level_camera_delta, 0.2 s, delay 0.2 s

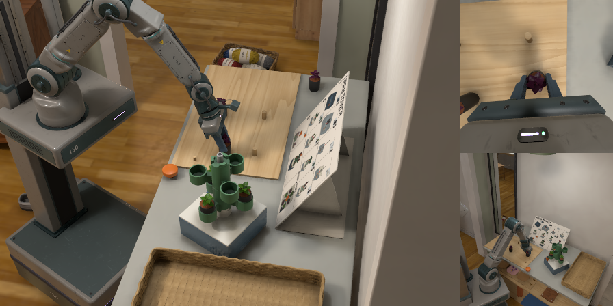R -57 1343 1452, 30 95 -5, -18 0 -98, 38. Camera 1399, -2 69 72, 100 3 0

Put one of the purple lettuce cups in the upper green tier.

R500468499500500500492
